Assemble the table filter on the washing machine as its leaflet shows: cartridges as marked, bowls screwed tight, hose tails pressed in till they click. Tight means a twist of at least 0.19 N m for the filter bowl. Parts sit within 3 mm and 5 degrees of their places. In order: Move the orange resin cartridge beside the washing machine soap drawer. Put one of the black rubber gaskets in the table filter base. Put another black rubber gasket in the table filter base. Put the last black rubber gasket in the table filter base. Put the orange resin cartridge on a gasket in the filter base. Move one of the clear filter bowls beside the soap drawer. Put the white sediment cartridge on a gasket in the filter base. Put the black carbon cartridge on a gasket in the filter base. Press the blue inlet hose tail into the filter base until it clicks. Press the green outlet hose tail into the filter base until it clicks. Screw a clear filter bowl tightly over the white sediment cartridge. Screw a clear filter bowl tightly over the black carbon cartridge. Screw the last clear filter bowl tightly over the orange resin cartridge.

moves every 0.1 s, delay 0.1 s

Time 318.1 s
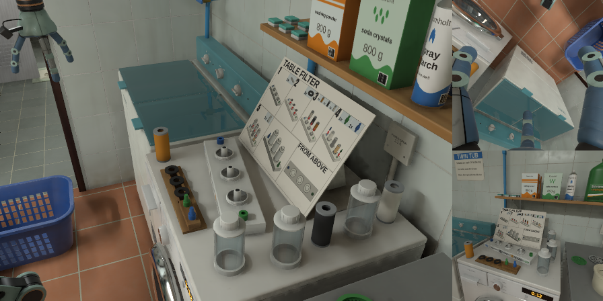C533 R380593496500600500442500581142t500418647i571541647m429541647e321523432

hold
B501499499
B503496498
B507491495
B510486493
B513482491
B516479489
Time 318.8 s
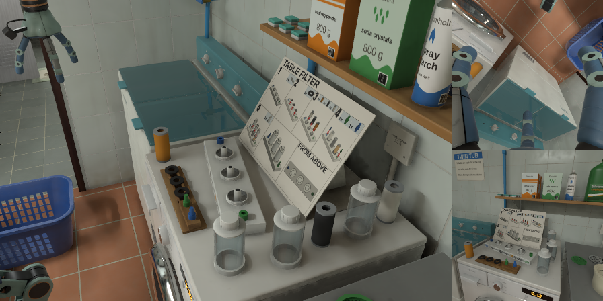C533 R385593494500600500443500582142t500418647i571541647m429541647e325523431

B519475486
B521472485
B523469484
B525466482
B526464481
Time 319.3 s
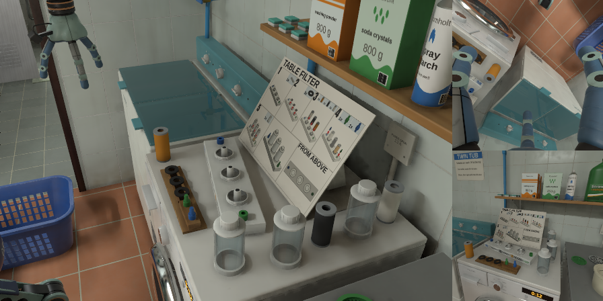C533 R405593485500600500447500585142t500418647i571541647m429541647e342523425

B527463480
B527463480
B528462480
B528462480
B527463480
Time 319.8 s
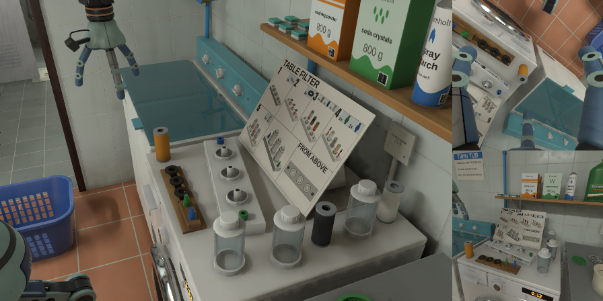C533 R432593470500600500454500589142t500418647i571541647m429541647e365523415

B526465481
B525467482
B523469484
B521471485
B519475487
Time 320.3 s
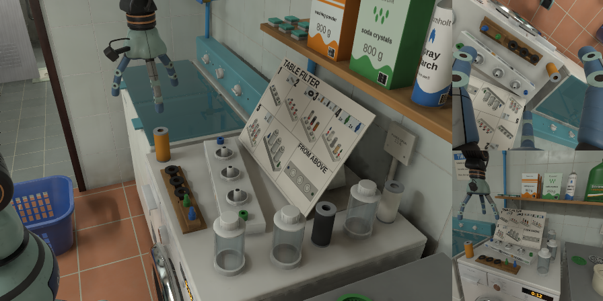C533 R459593452500600500461500592142t500418647i571541647m429541647e389523402

B516479488
B514482490
B510486493
B507490495
B504495497
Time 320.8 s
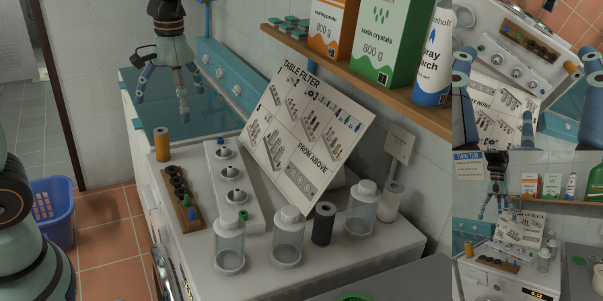C533 R471593443500600500464500593142t500418647i571541647m429541647e398523397

hold
hold
hold
hold
hold
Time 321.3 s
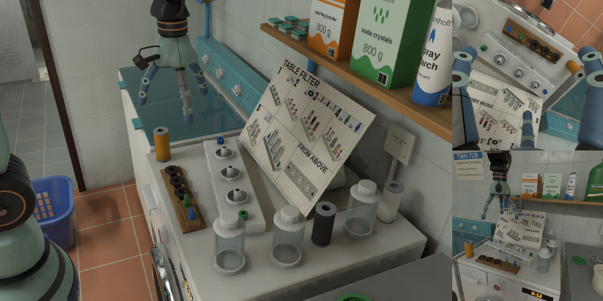C533 R473593442500600500465500594142t500418647i571541647m429541647e399523396

hold
hold
R494510513t500505500i496498500m504498500
R489521527t500511500i491495500m509495500
R486526534t500509500i494497500m506497500
R485527536t500505501i492495502m508496502
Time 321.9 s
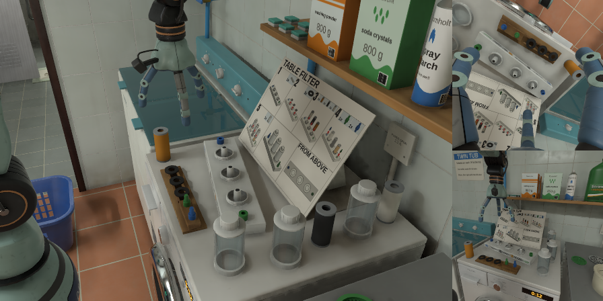C533 R470597448500600500465500594137t500424647i566538647m434538647e401523397

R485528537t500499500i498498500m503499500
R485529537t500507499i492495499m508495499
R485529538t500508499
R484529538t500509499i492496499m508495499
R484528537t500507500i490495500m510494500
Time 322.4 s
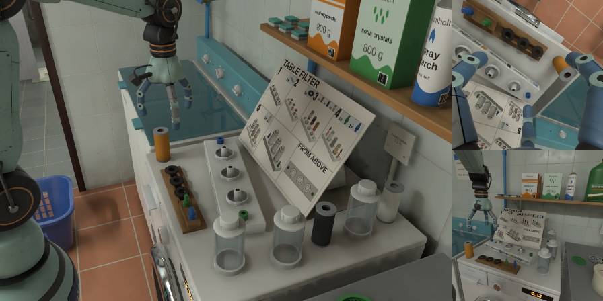C533 R462613468500600499465501594114t500434647i556532647m445532647e410525404

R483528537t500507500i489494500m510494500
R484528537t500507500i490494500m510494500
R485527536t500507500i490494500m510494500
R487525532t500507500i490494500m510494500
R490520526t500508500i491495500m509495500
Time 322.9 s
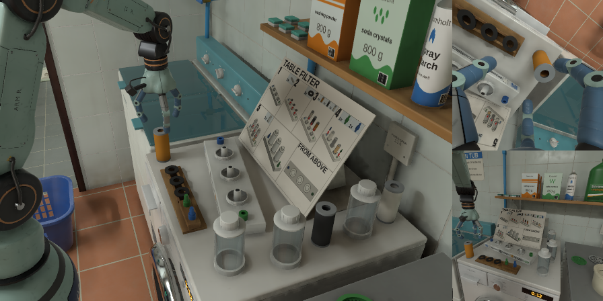C533 R453629490500600499465501594082t500446646i540523647m460523647e417530422

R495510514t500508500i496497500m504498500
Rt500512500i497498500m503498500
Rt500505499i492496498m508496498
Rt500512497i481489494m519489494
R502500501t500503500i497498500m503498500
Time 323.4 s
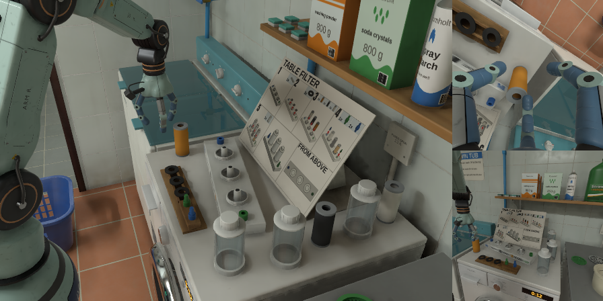C533 R451633495500600500465500594058t500459646i530517646m470517646e418532425

R509501505i506504502m494503502
R518501510
R523500513
R525500513
R522500512
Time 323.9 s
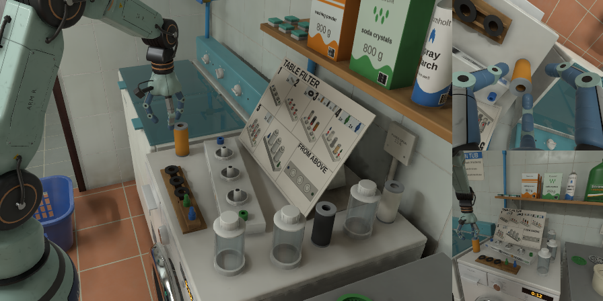C533 R458633499500600500465500594058t500462646i532519647m468518647e421534429

R516500509i501500500
R508500504
hold
hold
R500500501
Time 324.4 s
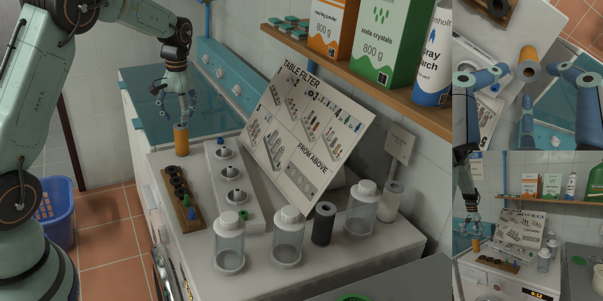C533 R465633503500600500465500594059t500462646i533519647m468518647e425538433

R500502501
R500511500
R500520500
R499522500
R499520500
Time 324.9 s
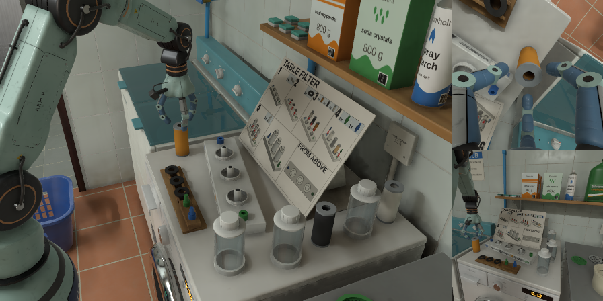C533 R465638503500600500465500594060t500462646i533519647m468518647e426539434

R500512500
hold
hold
Rt500504500i496497500m504498500
hold
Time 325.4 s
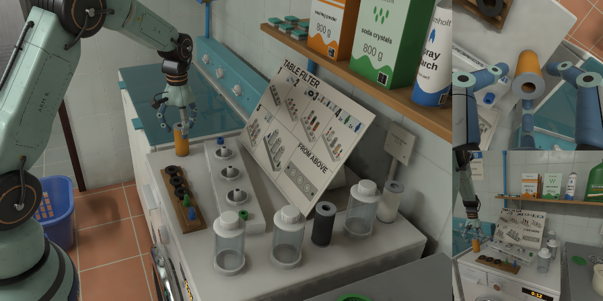C533 R465644503500600500465500594058t500463646i532518647m468518647e427540436

Rt500504500i496498500m504498500
Rt500504500i495498500m504497500
Rt500504500i495498500m504497500
Rt500504500i496498500m504497500
Rt500504500i496497500m505498500
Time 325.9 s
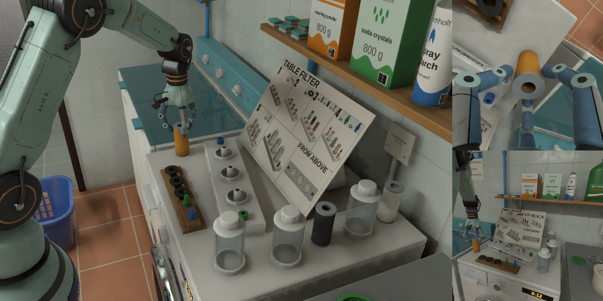C533 R465643503500600500465500594044t500469646i526515647m474514647e427540436

Rt500504500i496497500m505498500
Rt500504501i499500500m500501500
Rt500502499i495498498m505498498
Rt500508497i487493495m513493495
Rt500513494i480488490m521488490
Rt500515494i478488489m522487489
hold
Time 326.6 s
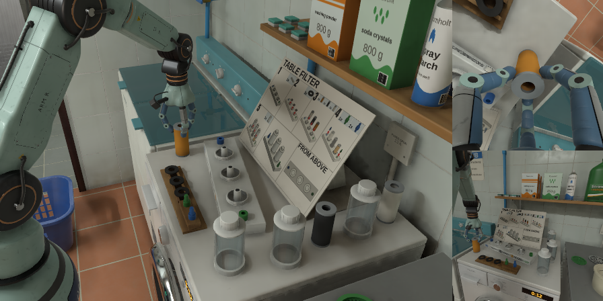C533 R465644503500600500465500594038t500473646i524513647m477513647e427540436

Ri479489490
Rm521489489
hold
R500497500
R503486497
R508476492
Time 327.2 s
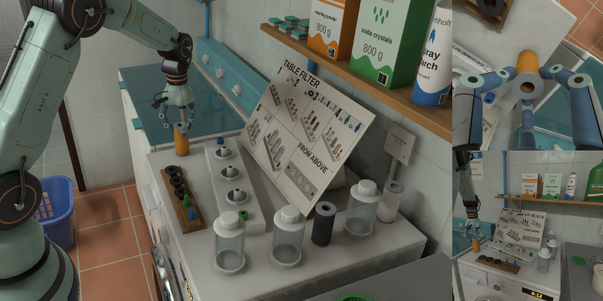C533 R465642503500600500465500594037t500473646i523513646m477513646e427540436

R515480484
R521489479
R518502482
R510512489
R504517494
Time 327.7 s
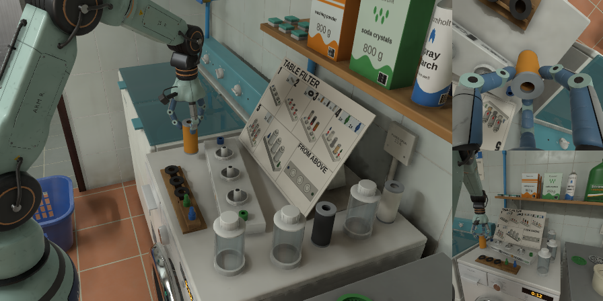C533 R473637494500600500465500594037t500473646i523513646m477513646e427537430

R501517498
R500510500
R500503500
Rt500515494i479490490m520488490
hold
R500500500
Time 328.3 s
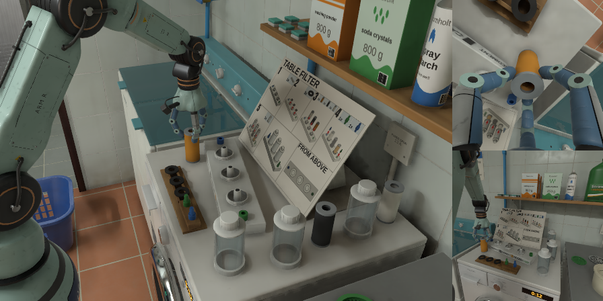C533 R473643493500600500465500594037t500473646i523513646m477513646e429539431

R500502500
R499503500499500500500
hold
hold
hold
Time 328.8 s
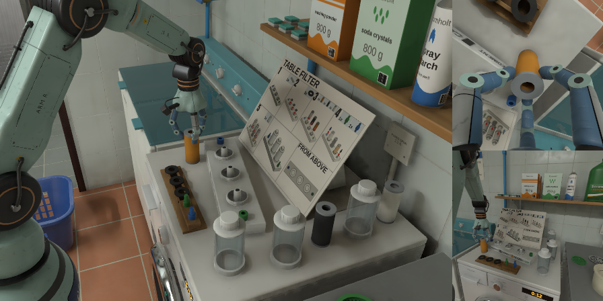C533 R473644494500600499465501594037t500473646i523513646m477513646e429539432

R500500500t500508497i489495496m511494496
Rt500501500i499500500m501500500
Rt500498500i502501500m498501500
Rt500496500i503502500m497502500
Rt500490500i509505500m491505500
Rt500490500i509505500m491505500
Rt500494500i506504500m494504500
Rt500499500
